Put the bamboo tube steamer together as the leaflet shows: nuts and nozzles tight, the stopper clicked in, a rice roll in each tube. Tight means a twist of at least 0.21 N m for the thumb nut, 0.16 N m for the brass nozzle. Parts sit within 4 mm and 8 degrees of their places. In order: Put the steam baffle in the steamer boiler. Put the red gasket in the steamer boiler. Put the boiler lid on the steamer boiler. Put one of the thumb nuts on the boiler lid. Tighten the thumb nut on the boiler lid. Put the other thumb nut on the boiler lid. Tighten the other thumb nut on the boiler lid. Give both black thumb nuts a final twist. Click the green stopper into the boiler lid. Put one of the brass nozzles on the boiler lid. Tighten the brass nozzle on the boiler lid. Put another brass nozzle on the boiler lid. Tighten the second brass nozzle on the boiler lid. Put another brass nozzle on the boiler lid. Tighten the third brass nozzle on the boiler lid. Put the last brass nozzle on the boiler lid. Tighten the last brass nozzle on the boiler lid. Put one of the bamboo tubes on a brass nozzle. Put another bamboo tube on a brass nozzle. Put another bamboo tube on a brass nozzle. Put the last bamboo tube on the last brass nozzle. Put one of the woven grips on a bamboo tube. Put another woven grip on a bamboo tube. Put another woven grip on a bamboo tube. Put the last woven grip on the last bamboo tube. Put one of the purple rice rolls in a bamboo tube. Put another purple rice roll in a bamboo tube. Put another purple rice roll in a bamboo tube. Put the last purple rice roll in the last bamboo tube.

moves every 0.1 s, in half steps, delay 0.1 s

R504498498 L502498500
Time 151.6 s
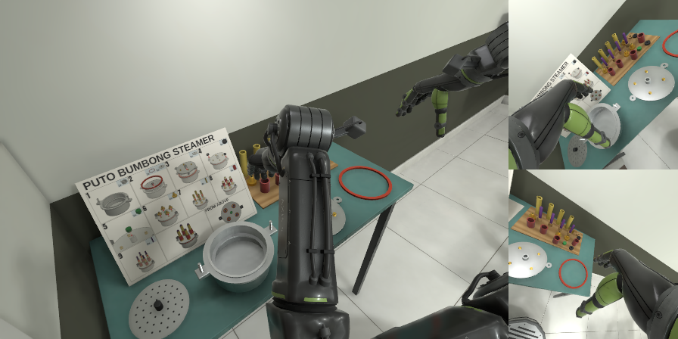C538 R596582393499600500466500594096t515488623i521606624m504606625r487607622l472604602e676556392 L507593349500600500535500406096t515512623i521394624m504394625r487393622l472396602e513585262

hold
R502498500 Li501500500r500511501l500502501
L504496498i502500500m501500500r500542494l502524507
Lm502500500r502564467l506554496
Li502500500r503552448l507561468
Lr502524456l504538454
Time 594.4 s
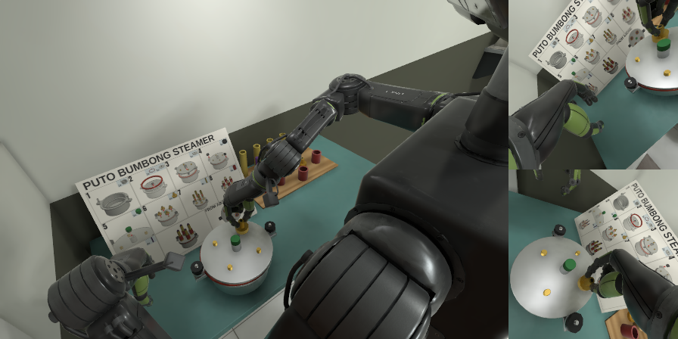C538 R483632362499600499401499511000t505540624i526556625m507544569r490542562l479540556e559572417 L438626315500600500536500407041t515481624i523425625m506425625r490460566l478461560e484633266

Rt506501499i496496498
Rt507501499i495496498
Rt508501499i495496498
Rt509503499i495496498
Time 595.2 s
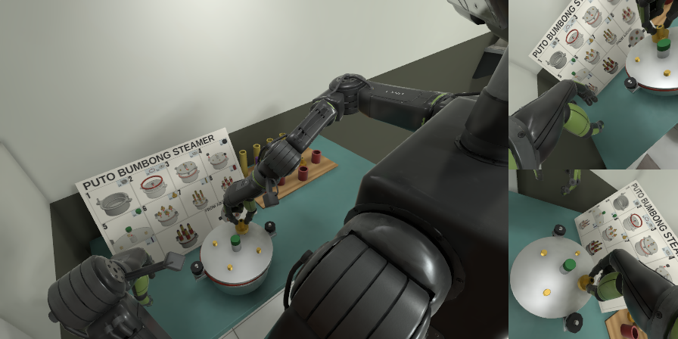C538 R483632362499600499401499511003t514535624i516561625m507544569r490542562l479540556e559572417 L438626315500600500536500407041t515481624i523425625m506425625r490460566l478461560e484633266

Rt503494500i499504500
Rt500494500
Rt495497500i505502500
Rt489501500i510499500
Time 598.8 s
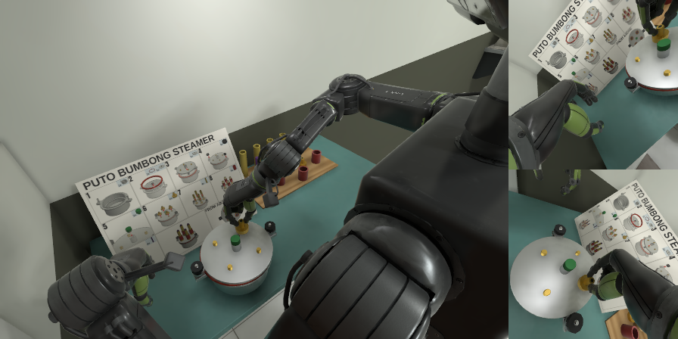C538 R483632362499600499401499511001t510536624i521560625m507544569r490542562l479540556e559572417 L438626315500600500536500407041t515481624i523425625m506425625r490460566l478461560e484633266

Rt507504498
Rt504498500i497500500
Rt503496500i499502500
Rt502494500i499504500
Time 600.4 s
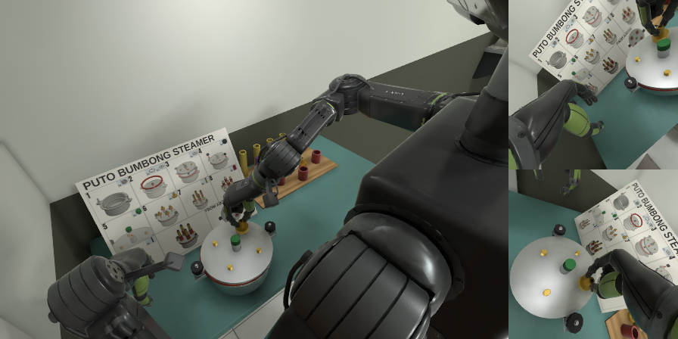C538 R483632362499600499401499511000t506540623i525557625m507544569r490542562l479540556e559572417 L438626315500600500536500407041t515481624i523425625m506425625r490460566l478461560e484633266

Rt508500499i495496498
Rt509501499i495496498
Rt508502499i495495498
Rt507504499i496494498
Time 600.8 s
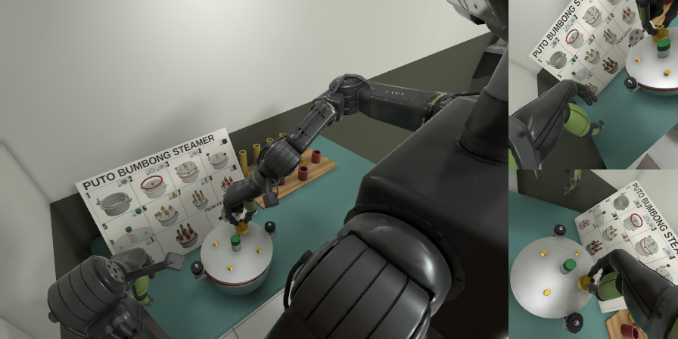C538 R483632362499600499401499511001t511536624i519560625m507544569r490542562l479540556e559572417 L438626315500600500536500407041t515481624i523425625m506425625r490460566l478461560e484633266

Rt506505498
Rt503497500i498501500
Rt502494500i499504500
Rt501494501
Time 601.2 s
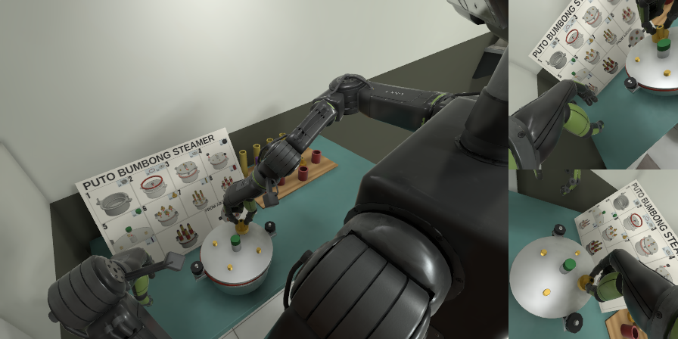C538 R483632362499600499401499511004t516534624i515562625m507544569r490542562l479540556e559572417 L438626315500600500536500407041t515481624i523425625m506425625r490460566l478461560e484633266

Rt496496500i503503499
Rt490500500i509500500
Rt487504500i513496500
Rt489506500i511494500
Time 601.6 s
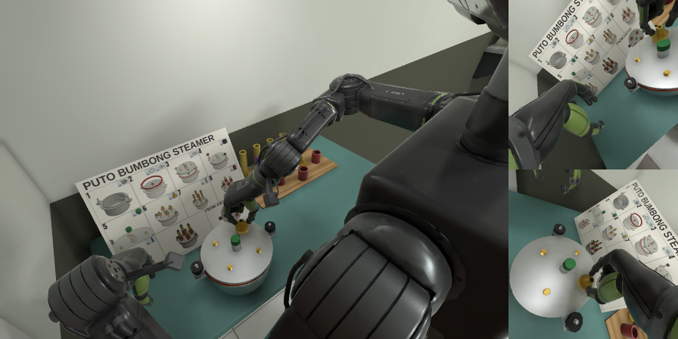C538 R484632362499600499401499511010t510530624i521565625m507544569r490542562l479540556e559572417 L438626315500600500536500407041t515481624i523425625m506425625r490460566l478461560e484633266

Rt496507500i504493500
Rt502508499i498492499
Rt506508499i495492498
Rt507505500
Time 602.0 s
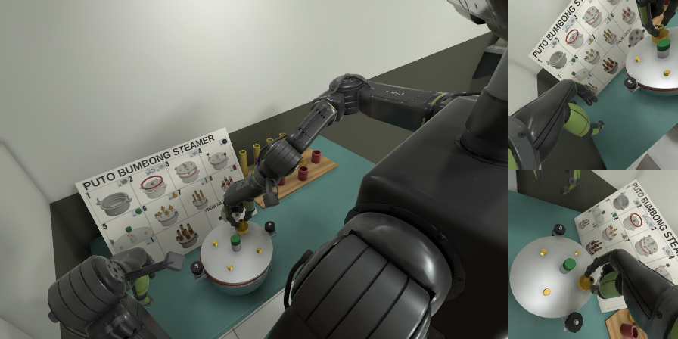C538 R484632362499600499401499511000t504538624i527557625m507544569r490542562l479540556e559572417 L438626315500600500536500407041t515481624i523425625m506425625r490460566l478461560e484633266

Rt506503500
Ri496496499
Rt506501499i496496498
Rt507501499i495496498
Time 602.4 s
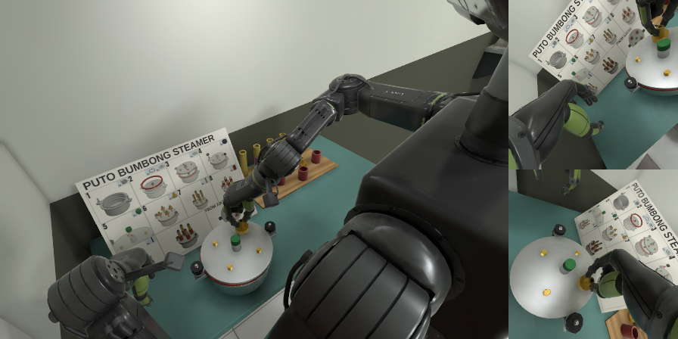C538 R483632362499600499401499511000t506540624i525558625m507544569r490542562l479540556e559572417 L438626315500600500536500407041t515481624i523425625m506425625r490460566l478461560e484633266

Rt508501499i495496498
Rt508502499i495495498
Rt508504499i495495498
Rt507504498i497494498
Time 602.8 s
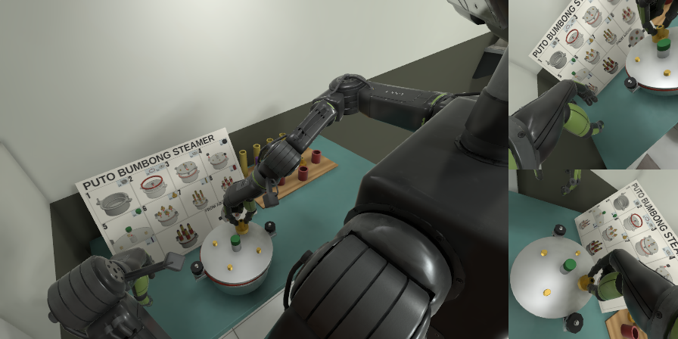C538 R483632362499600499401499511002t512536624i519560625m507544569r490542562l479540556e559572417 L438626315500600500536500407041t515481624i523425625m506425625r490460566l478461560e484633266

Rt504498500i498500500
Rt503495500i499503500
Rt502494500i499504499
Rt498495500i501503499
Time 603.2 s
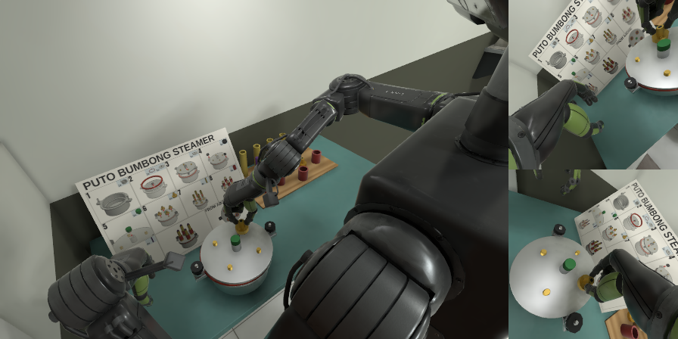C538 R484632362499600499401499511006t516532624i516563625m507544569r490542562l479540556e559572417 L438626315500600500536500407041t515481624i523425625m506425625r490460566l478461560e484633266

Rt492498500i506501500
R502500498t487503500i511497500
Rt487506500i512494500
R502498500t493507500i507493500
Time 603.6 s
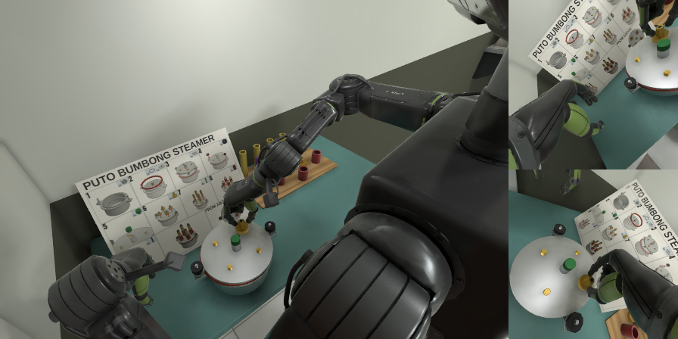C538 R484632362499600499401500511009t507530624i524563625m507544569r490542562l479540556e559572417 L438626315500600500536500407041t515481624i523425625m506425625r490460566l478461560e484633266

Rt500508500i501493500
Rt505508500i496492499
Rt506508499i495493498
Rt506504499i496495498
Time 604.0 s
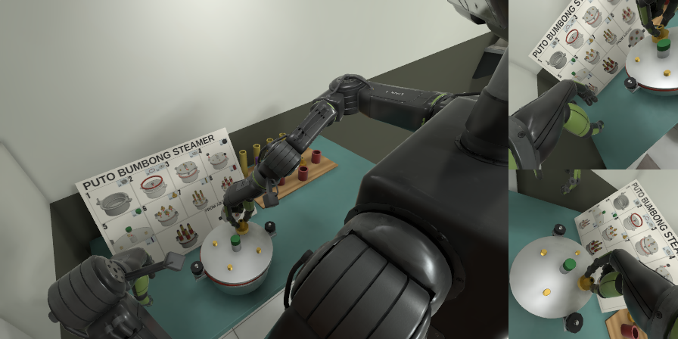C538 R483632362499600499401499511000t505539624i527556625m507544569r490542562l479540556e559572417 L438626315500600500536500407041t515481624i523425625m506425625r490460566l478461560e484633266

Ri497496498
Rt506501499i497496498
Rt507500499i496497498
Rt508500499i495496498
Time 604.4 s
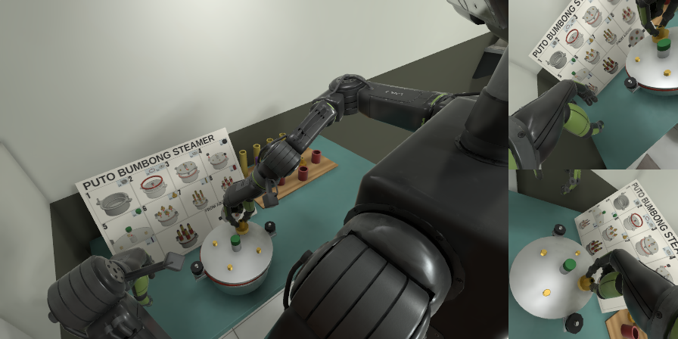C538 R483632362499600499401499511000t507540623i524558625m507544569r490542562l479540556e559572417 L438626315500600500536500407041t515481624i523425625m506425625r490460566l478461560e484633266

Rt508501499i494496498
Rt508503499i495495498
Rt507504499
Rt506505499
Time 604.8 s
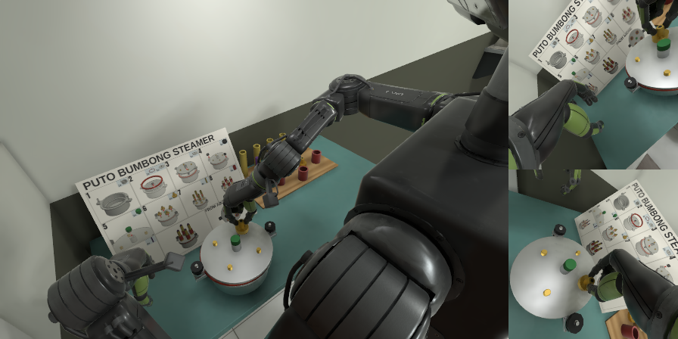C538 R483632362499600499401499511002t513536623i517560625m507544569r490542562l479540556e559572417 L438626315500600500536500407041t515481624i523425625m506425625r490460566l478461560e484633266

Rt503496501i498502500
Rt502493500i498505500
Rt500494500i499504500
Rt495496500i505502500
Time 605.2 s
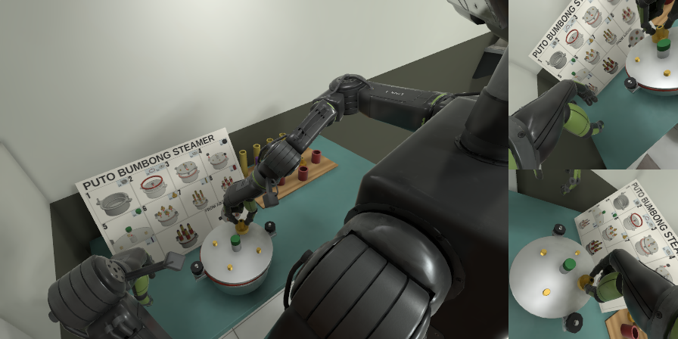C538 R484632362499600499401499511008t516531624i515564625m507544569r490542562l479540556e559572417 L438626315500600500536500407041t515481624i523425625m506425625r490460566l478461560e484633266

Rt489501500i510499500
Rt487505500i513495500
Rt490507500i509494500
Rt497507500i503493499
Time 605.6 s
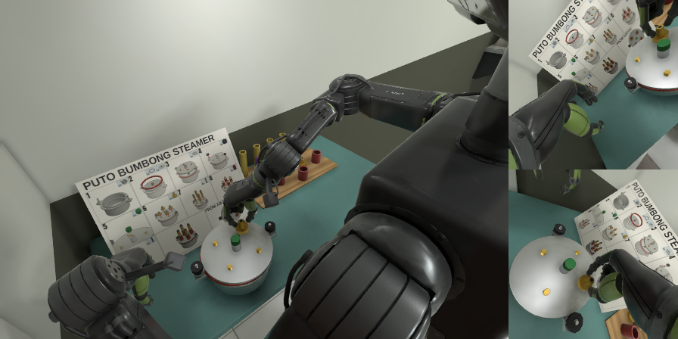C538 R484632362499600499401499511007t504532624i527562625m507544569r490542562l479540556e559572417 L438626315500600500536500407041t515481624i523425625m506425625r490460566l478461560e484633266

Rt503508500i497492499
Rt506508499i495492498
Rt507505500i496495499
Rt505502500
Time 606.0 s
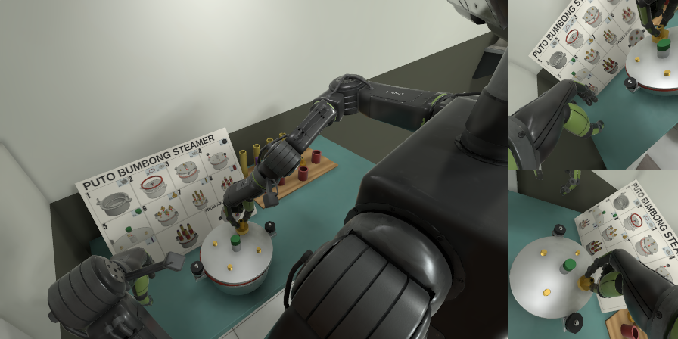C538 R483632362499600499401499511000t505540624i526556625m507544569r490542562l479540556e559572417 L438626315500600500536500407041t515481624i523425625m506425625r490460566l478461560e484633266

Rt506501499i497496498
Rt507500499i496497498
Rt508500499i495497498
Rt508500499i494496498
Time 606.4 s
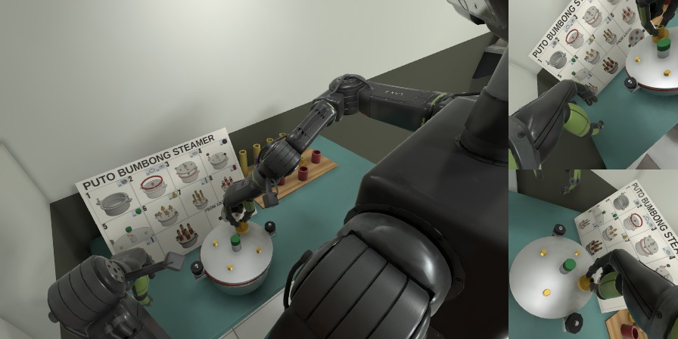C538 R483632362499600499401499511000t508539623i524558625m507544569r490542562l479540556e559572417 L438626315500600500536500407041t515481624i523425625m506425625r490460566l478461560e484633266

R504498500t508503499i495495498
Rt508504499i496494498
hold
Rt504497500i498501500
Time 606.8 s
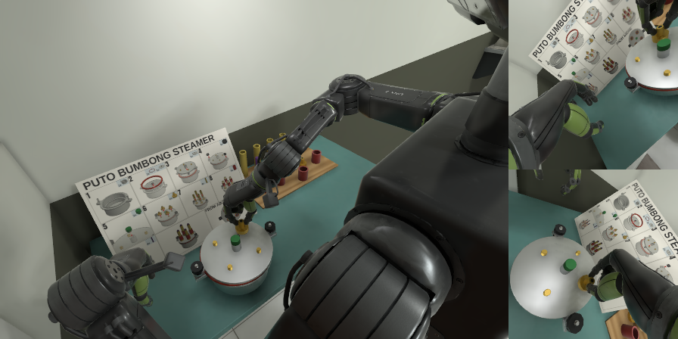C538 R483632362499600499401499511002t514535624i517561625m507544569r490542562l479540556e559572417 L438626315500600500536500407041t515481624i523425625m506425625r490460566l478461560e484633266

Rt502494500i498504500
Rt501494500i498505500
Rt497496500i502503499
Rt491499500i508500499
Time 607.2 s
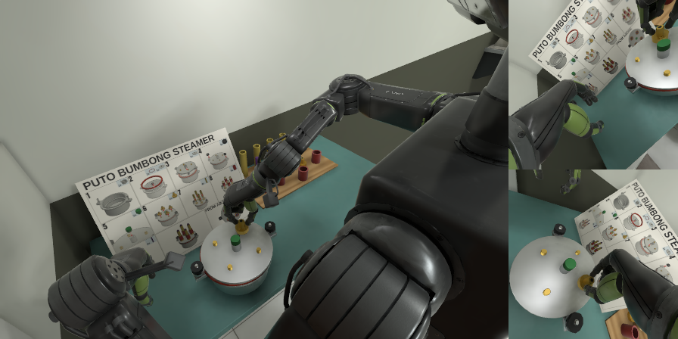C538 R484632362499600499401499511010t516530624i515565625m507544569r490542562l479540556e559572417 L438626315500600500536500407041t515481624i523425625m506425625r490460566l478461560e484633266

Rt487504500i512496500
Rt488506500i512494500
Rt494507500i506493500
Rt501508500i499493499
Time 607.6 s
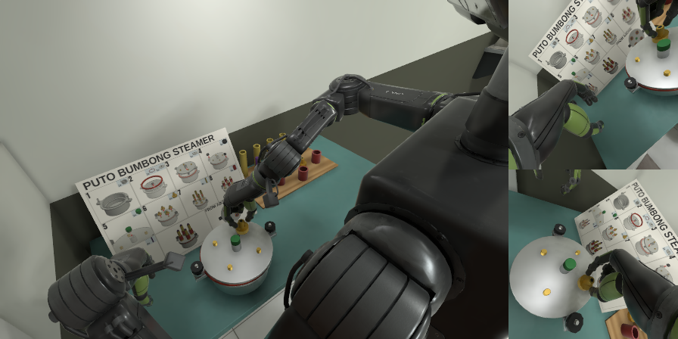C538 R484632362499600499401499511004t503533624i528561625m507544569r490542562l479540556e559572417 L438626315500600500536500407041t515481624i523425625m506425625r490460566l478461560e484633266

Rt506508500i495492499
Rt507506500i495494499
Rt506503500
Ri497496498
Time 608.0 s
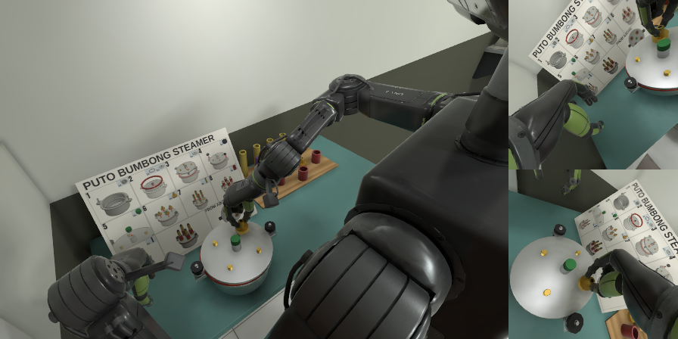C538 R483632362499600499401499511000t505539624i526556625m507544569r490542562l479540556e559572417 L438626315500600500536500407041t515481624i523425625m506425625r490460566l478461560e484633266

Rt506502499i496496498
Rt508501499i496497498
Rt509501499i495496498
Rt509502499i495495498
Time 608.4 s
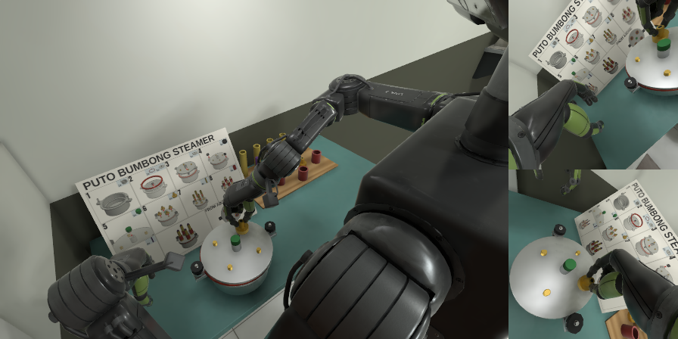C538 R483632362499600499401499511000t508537624i522559625m507544569r490542562l479540556e559572417 L438626315500600500536500407041t515481624i523425625m506425625r490460566l478461560e484633266

Rt508504498i495495498
Rt507505498
Rt504498500i498500500
Rt503496500i499503500
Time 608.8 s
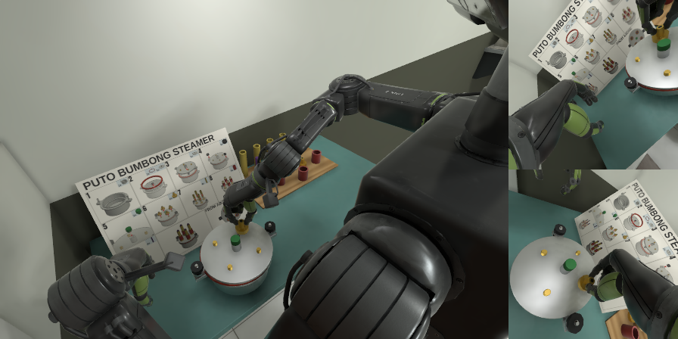C538 R483632362499600499401499511003t515535624i516561625m507544569r490542562l479540556e559572417 L438626315500600500536500407041t515481624i523425625m506425625r490460566l478461560e484633266

Rt502494500i499505500
Rt499495500i500503499
Rt493498500i505501500
Rt488502500i511498500
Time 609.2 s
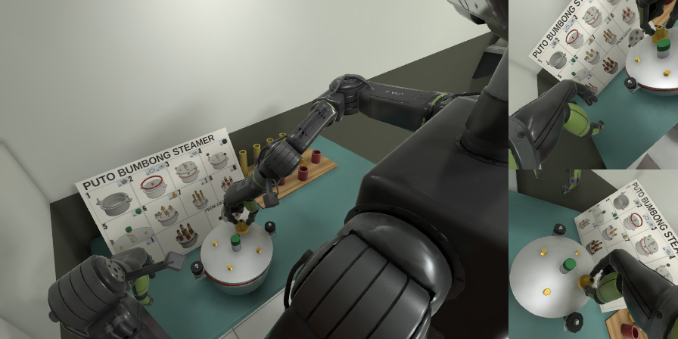C538 R484632362499600499401499511011t516529624i516565625m507544569r490542562l479540556e559572417 L438626315500600500536500407041t515481624i523425625m506425625r490460566l478461560e484633266

Rt487506500i513495500
Rt491507500i508493500
Rt498508500i501493499
Rt504508499i496492498
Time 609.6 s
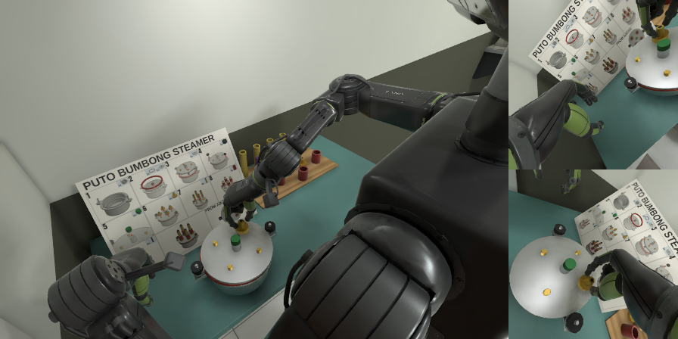C538 R484632362499600499401499511003t502534624i529559625m507544569r490542562l479540556e559572417 L438626315500600500536500407041t515481624i523425625m506425625r490460566l478461560e484633266

Rt507508499i495492498
Rt507504500i497495499
Rt505501500i497496499
Rt506501500i497497499
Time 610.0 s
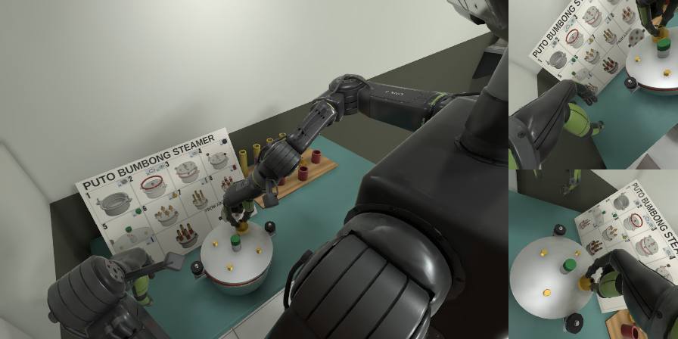C538 R483632362499600499401499511000t506540624i526556625m507544569r490542562l479540556e559572417 L438626315500600500536500407041t515481624i523425625m506425625r490460566l478461560e484633266

Rt507500499i496497498
Rt508500499i495497498
R504500500t508501499i494496498
Rt508502499i495495498
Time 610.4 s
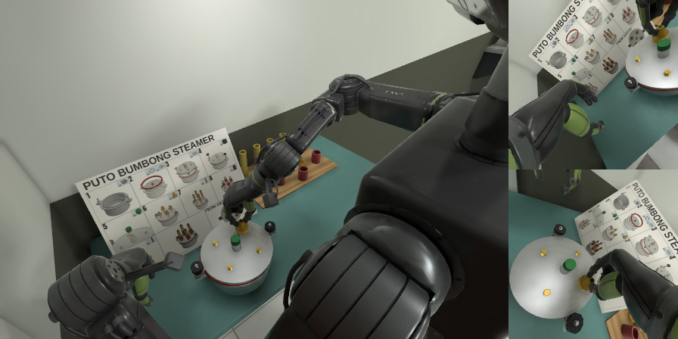C538 R483632362499600499401499511000t509537623i521559625m507544569r490542562l479540556e559572417 L438626315500600500536500407041t515481624i523425625m506425625r490460566l478461560e484633266

Rt507504499i496494498
Rt507504499
Rt504497500i499502500
Rt503494500i499505500
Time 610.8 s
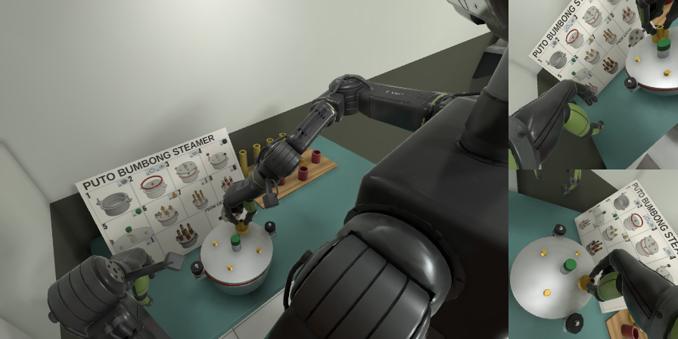C538 R483632362499600499401499511002t515535624i516561625m507544569r490542562l479540556e559572417 L438626315500600500536500407041t515481624i523425625m506425625r490460566l478461560e484633266

Rt501494500
Rt496496500i503503500
Rt490500500i509499500
Rt486504500i512495500
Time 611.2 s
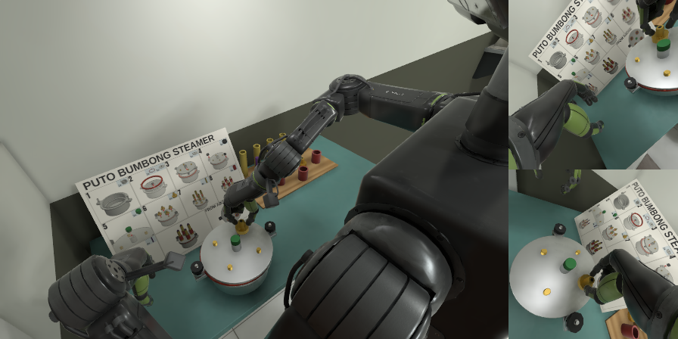C538 R484633362499600499401499511011t515529624i517565625m507544569r490542562l479540556e559572417 L438626315500600500536500407041t515481624i523425625m506425625r490460566l478461560e484633266

Rt488506500i510494500
Rt495507500i504493499
Rt503508500i499493499
Rt507508499i496492498
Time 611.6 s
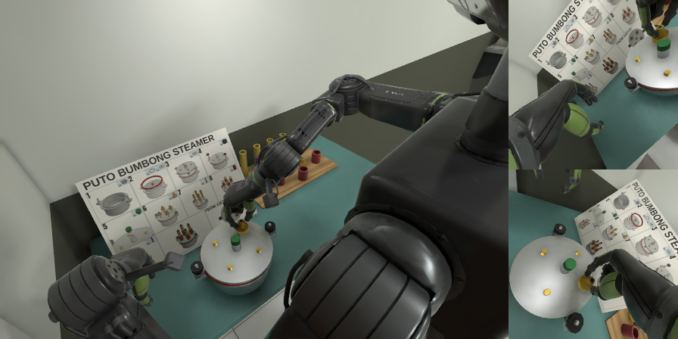C538 R484633362499600499401499511001t502536624i528558625m507544569r490542562l479540556e559572417 L438626315500600500536500407041t515481624i523425625m506425625r490460566l478461560e484633266

Rt507505500i496494499
Ri496496499
Rt505501500
Rt507501499i496497498
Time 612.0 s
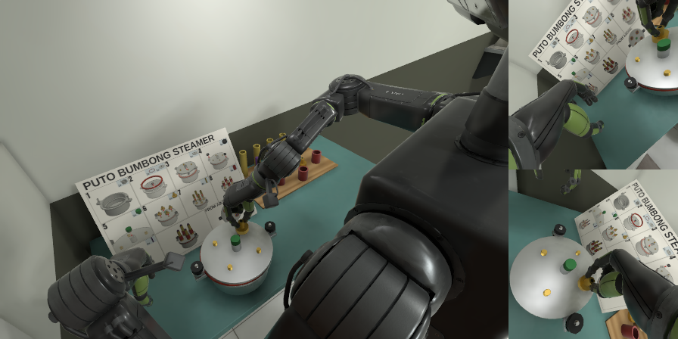C538 R483632362499600499401499511000t506539624i525557625m507544569r490542562l479540556e559572417 L438626315500600500536500407041t515481624i523425625m506425625r490460566l478461560e484633266

Rt508501499i496497498
Rt509501499i495496498
Rt508503499i495496498
Rt507504498i495495498
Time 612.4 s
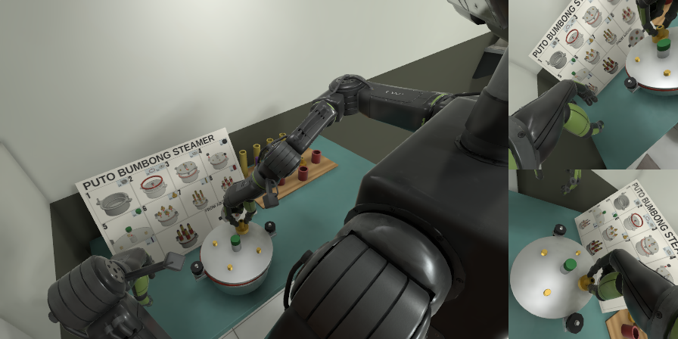C538 R483632362499600499401499511001t511536624i521560625m507544569r490542562l479540556e559572417 L438626315500600500536500407041t515481624i523425625m506425625r490460566l478461560e484633266

Rt507505498
Rt504498500i498501500
Rt503495500i499503500
Rt502494500i499505500
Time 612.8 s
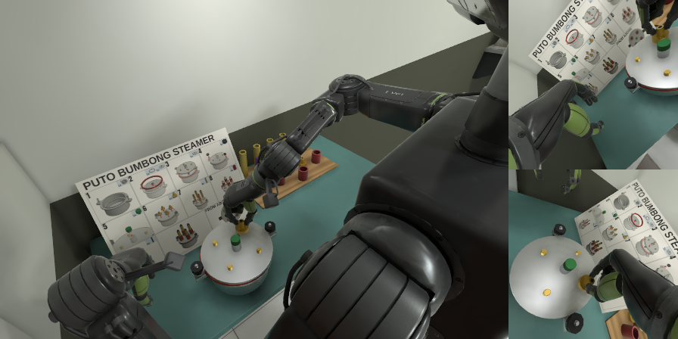C538 R483633362499600499401499511004t516534624i516562625m507544569r490542562l479540556e559572417 L438626315500600500536500407041t515481624i523425625m506425625r490460566l478461560e484633266

Rt498495500i501503499
Rt492499500i506501500
Rt487503500i511497500
Rt487506500i512494500
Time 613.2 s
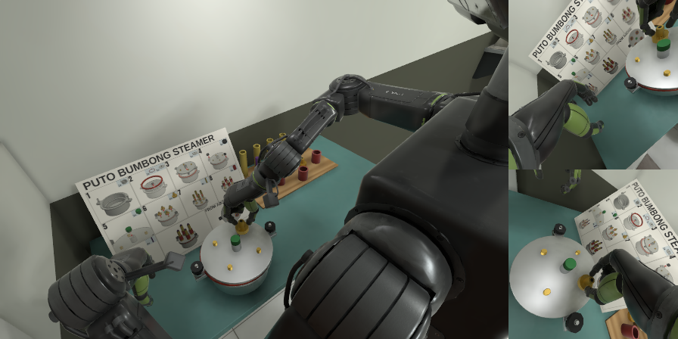C538 R484633362499600499401499511011t512529624i519565625m507544569r490542562l479540556e559572417 L438626315500600500536500407041t515481624i523425625m506425625r490460566l478461560e484633266

Rt493507500i507493500
Rt500508500i501493499
Rt505509500i496492499
Rt506508499i495493498
